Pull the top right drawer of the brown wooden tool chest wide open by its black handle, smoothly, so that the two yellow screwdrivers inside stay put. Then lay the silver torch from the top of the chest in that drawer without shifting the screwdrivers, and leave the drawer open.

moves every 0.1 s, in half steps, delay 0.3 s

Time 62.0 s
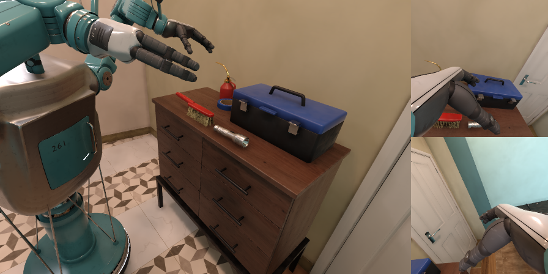C531 R490519349583542538544493411096t515488623i521606624m504606625e411530294 L498528445567555451441499419096t515512623i521394624m504394625e417507512

hold
R501506503502500501500t500506501i500494501m500494500
R504514506505502502500t500511501i500489501m500488500
R508530512512504508500t500511501i500488501m500488500
R513548521519506511500t500512500i500488500m500488500
R518568528525508513500t500512500i500489500m500488500
R524584535528510515500t500512500i500489500m500488500
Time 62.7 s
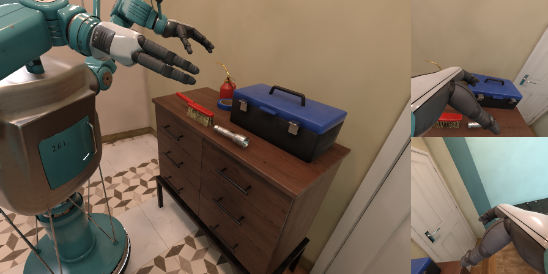C531 R490521350582542538543497410087t515496624i521597626m504598625e411531294 L498528445567555451441499419096t515512623i521394624m504394625e417507512

R526594540530510516500t500513500i500489500m500488500
R523596541529510518500t500511500i500489500m500488500
R523596541529510518500t500510500i500490500m500489500
R523594541532510517500t500503500i500494500m500495500
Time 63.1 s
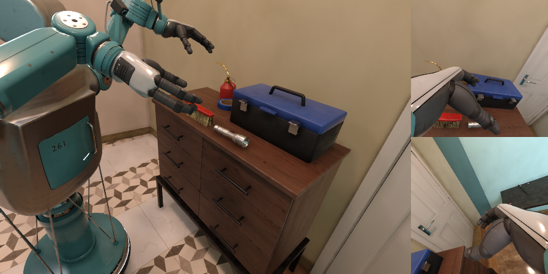C531 R494537357581542541537518409059t515510624i521583626m504584625e418535298 L498528445567555451441499419096t515512623i521394624m504394625e417507512

R523594541532510517500t500502500i500496500m500497500
R522594538531512518500t500503500
R521594540531512518500t500506499i500495499m500497499
R523596541533512519500t500502500i500500499m500499500
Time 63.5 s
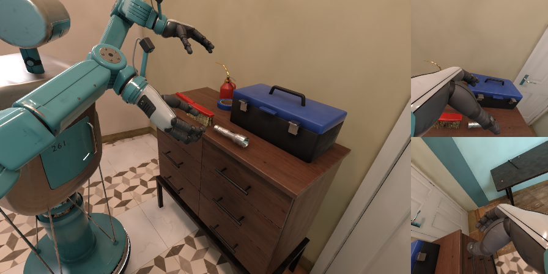C531 R500560367578542546525546415038t515519624i521572626m504573625e428548305 L498528445567555451441499419096t515512623i521394624m504394625e417507512

R523596541532512517500t500501500i500501500
R521594540532512517500
R519594541532512517500
R521594542532512517500
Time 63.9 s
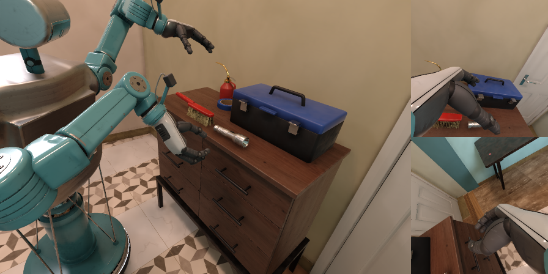C531 R504578375577542548511566425032t515523624i521570625m504571625e433558310 L498528445567555451441499419096t515512623i521394624m504394625e417507512

R521594542531512518500
R519594541531512518500
R519594541530512516500
R520594539528512515500
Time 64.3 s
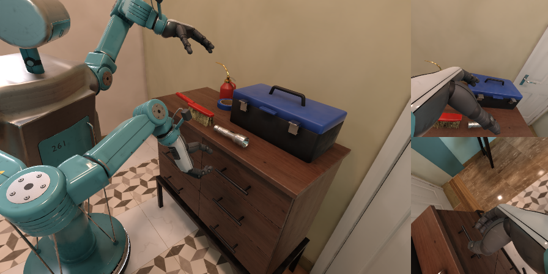C531 R510601385576539551493584445034t515523624i521572625m504571625e436574318 L498528445567555451441499419096t515512623i521394624m504394625e417507512

R517586536528512515500
R514572533525510513500
R509552524520508509500
R507534514513506506500
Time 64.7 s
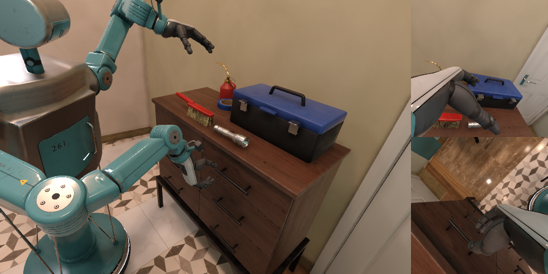C531 R514621394576537553479592466034t515523624i521572625m504571625e435587327 L498528445567555451441499419096t515512623i521394624m504394625e417507512

R504518506507504503500
hold
hold
R500500500
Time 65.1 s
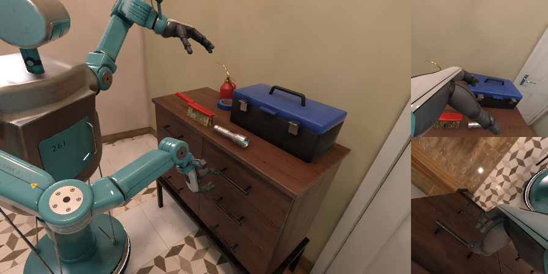C531 R515630398577535553472593478034t515523624i521572625m504571625e434591331 L498528445567555451441499419096t515512623i521394624m504394625e417507512

R506504505
R517510512
R531516523e512486541
R542522530e519472556
R543522530498500499500e518470563
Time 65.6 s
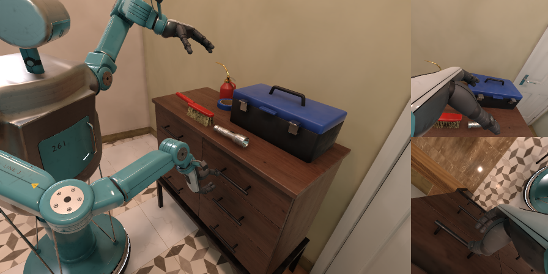C531 R516630399577535553472594478034t515523624i521572625m504571625e435591333 L498528445567555451441499419096t515512623i521394624m504394625e417507512

R537520525e513476563
R532516521e508478561
R529510518t500502500i500497500m500497500e503480563
R524510515t500505500i500495500m500495500
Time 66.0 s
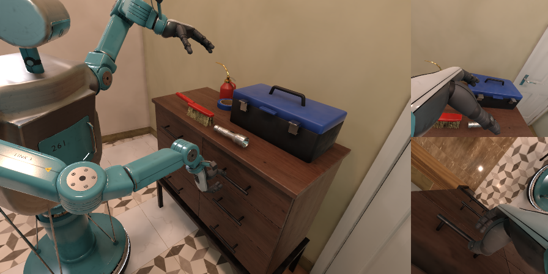C531 R525635405577535553472593477034t515523624i521572625m504571625e438586346 L498528445567555451441499419096t515512623i521394624m504394625e417507512

R518508513i500495500m500495500
Rt500504500i500495500m500495500
Rt500504500i500495500m500495500
Rt500504500i500495500m500495500
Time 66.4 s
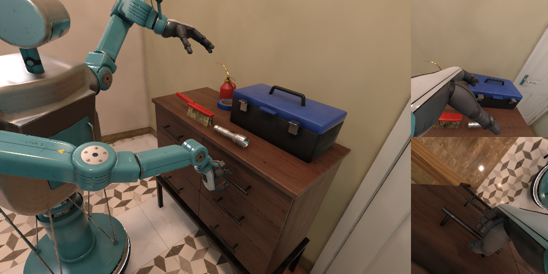C531 R531637408577536553472593477028t515525624i521568625m504568625e438583359 L498528445567555451441499419096t515512623i521394624m504394625e417507512

Rt500504500i500494500m500495500
R502500501t500504500i500494500m500495500
Rt500504500i500494500m500495500
R499500502t500504500i500494500m500495500
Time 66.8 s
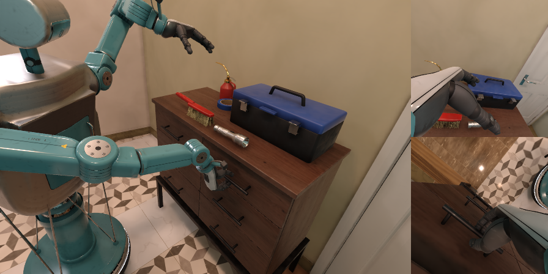C531 R531638409577536553473593477017t515530624i521562626m504562625e438583360 L498528445567555451441499419096t515512623i521394624m504394625e417507512

Rt500504500i500494500m500495500
Rt500504500i500494500m500494500
Rt499505500
Rt499505500
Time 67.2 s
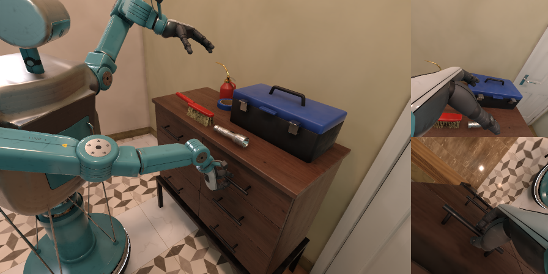C531 R531638409577536553473593477006t516535624i521555626m504556626e438582361 L498528445567555451441499419096t515512623i521394624m504394625e417507512

R498500499t500501500i500496499
R497498497t501510496i499489496m500497498
R491498491t503521491i498482492m500493496
R483498484t504528487i497478490m501491495
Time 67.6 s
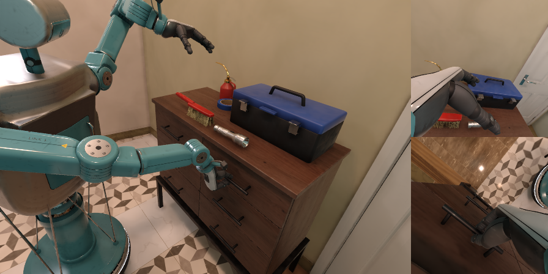C531 R531638409577536553472593477000t515538625i521553626m504551626e438583361 L498528445567555451441499419096t515512623i521394624m504394625e417507512

R468500473t503527487
R454500460t503527487
R441500450i497479490m500496498
R433500444
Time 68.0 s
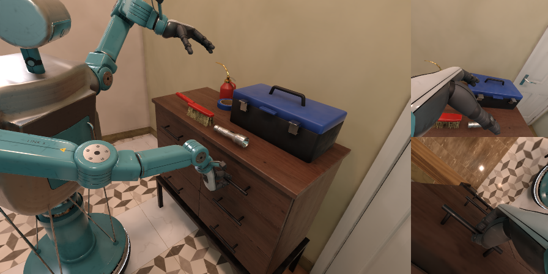C531 R529638407577535553473594477000t516539624i521551626m505546623e439584351 L499528446567555451441499419096t515512623i521394624m504394625e417507512

R425500438
R416500432
R412500428
R410500427e452498397
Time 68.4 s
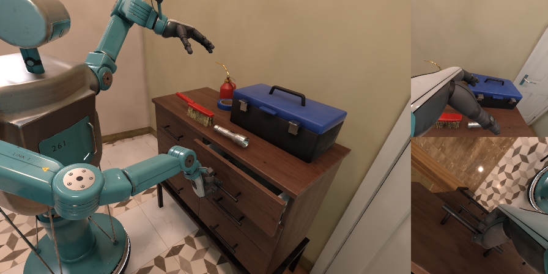C531 R517638397577535553473594477000t516539624i521550626m505546623e435587328 L498528446567555451441499419096t515512623i521394624m504394625e417507512

R413500430
R416500432
R422500439
R430500445
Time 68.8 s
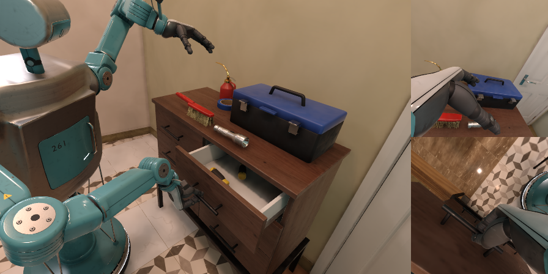C531 R499638382577535552473593477000t516539624i521550626m505546623e425587306 L498528445567555451441499419096t515512623i521394624m504394625e417507512

R443500455
R453500464
R466500474
R475500482
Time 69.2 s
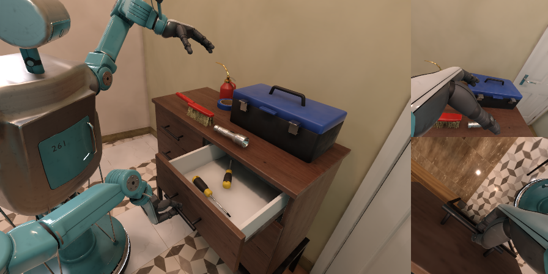C531 R483638369577535553473593477000t516539624i521550626m505546623e413587293 L498528445567555451441499419096t515512623i521394624m504394625e417507512

R484500491
R493500497
R496500498e501492498
hold
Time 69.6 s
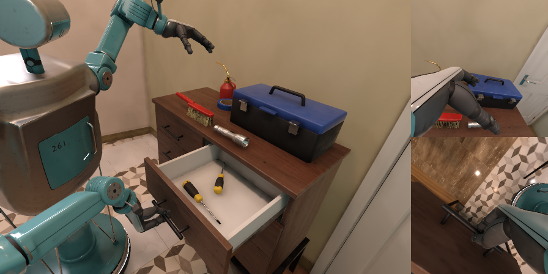C531 R477638364577535553473593477000t516539624i521550626m505545623e408586288 L498528445567555451441499419096t515512623i521394624m504394625e417507512

hold
hold
R500500500
hold
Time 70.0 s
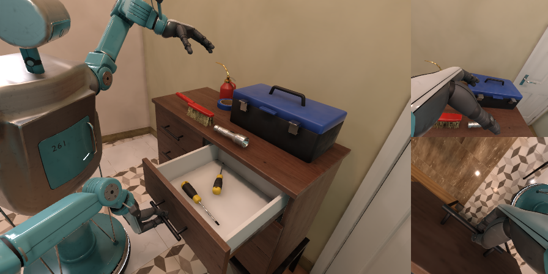C531 R476638364577536553472593477000t516539624i521550626m505545623e408585288 L498528445567555451441499419096t515512623i521394624m504394625e417507512

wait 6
Rt502519492i498486494 L502504501503500499500t500497501i500503501m500503500
Rt500506498i499496498m500499499 L505510504506500496500t500492501i500508501m500509500
Rt500499500i500501500m500501500 L511522509514500493500t500489501i500511501m500512500
Rt500499500i501501500m500502500 L518532514520500489500t500489500i500512500m500512500
Rt500498500i501502500m500502500 L522544519526502485500t500489500i500511500m500512500
Rt500498500i500502500m500503500 L524552524529506484500t500488500i500511500m500512500
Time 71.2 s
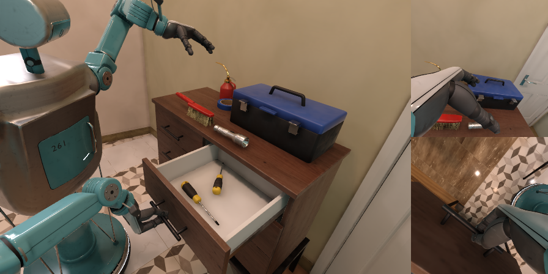C531 R476638364577535553473593477000t516538624i520551626m505546623e408585288 L499529446568556453441503419092t515507624i521400626m504399625e417507512

Rt500494500i500509500m501510501 L526558531530510487500t500496500i500501500m500503500
R500498500t500487500i500515501m500516502 L528560536530514492500t500491500i500505500m500502500
R491496496t499484500i500515500m499519502 L524558539527522494500t500499500i500502500m500502500
R481492489t499489500i500512499m499514501 L520554539523526497500t500496500i500504500m500505500
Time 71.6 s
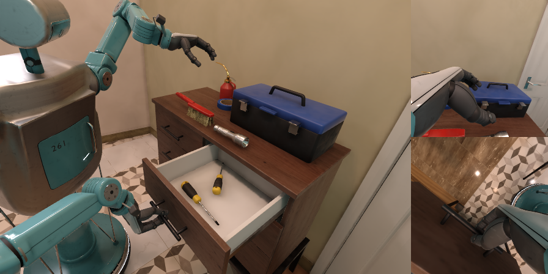C531 R476638364577536553473593477000t516536624i521552626m505548623e408585288 L504538450572557461441522423067t515495624i521413626m504413625e420509513

R470486480t500496500i500507499m499509500 L513554539517528497500t500497500i500504500m500505500
R459484469m499504500 L510556535511530494500t500492500i500505500m500502500e480622565
R451488463t500501500i500501500 L509560524505528489500t501480498i500512499m500505499e474600548
R445492460 L510564513499526487500t500498500i500502500m500502500e476560524
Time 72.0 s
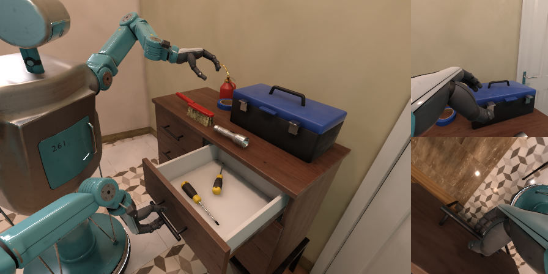C531 R473637362577535553473593477032t515521624i521569625m505568625e404584285 L509552460568562461430541441057t515489624i521417626m504417625e420529527

R445496456 L514576493494516489500t500505500i500498500m500501500e510580513
R443498455 L523586473491502491500
R455500464 L533580460491490496500i500497500m500499500
R471500476 L537566451491482505500e582668453
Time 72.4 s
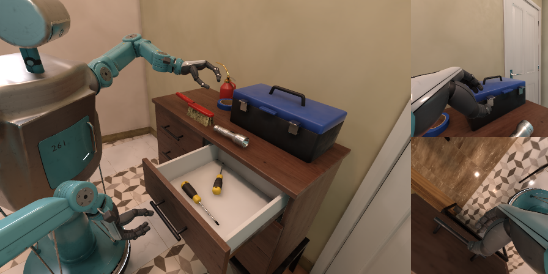C531 R464634355577536553473593477034t515522624i521571625m504571625e395582279 L511563463565558451424548456038t516476624i521425625m504421625e416543534

R484500486 L537550446493478515500e586642429
L539538443495480522500e588606412
L539532447496480529500e583572408
L536520453497484531500
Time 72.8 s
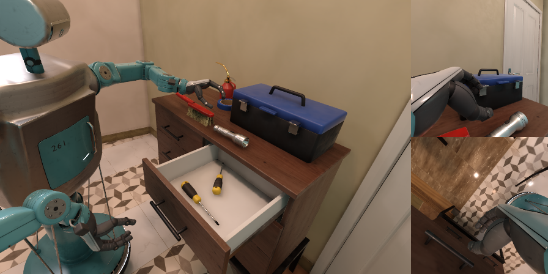C531 R454634347577535553473593477034t515522624i521571625m504571625e382578274 L518580454568554451427545448051t515486624i521420625m504420625e435581526

L531512461498488534500
L528508471498492534500e556492438
L523506478498494534500e547478453
L521502483500496530500
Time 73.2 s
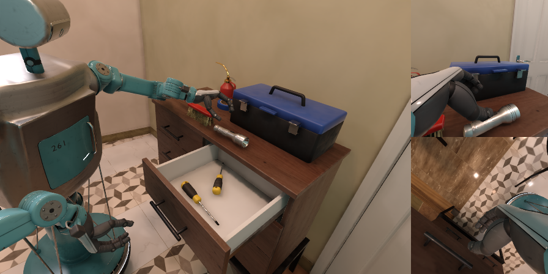C531 R453634347577536553473593477034t515522624i521571625m504571625e381578274 L526587443561567458427528438051t515486624i521420625m504420625e451592507

L515500487501498522500
L509500491500498515500
hold
L502500501499500502500
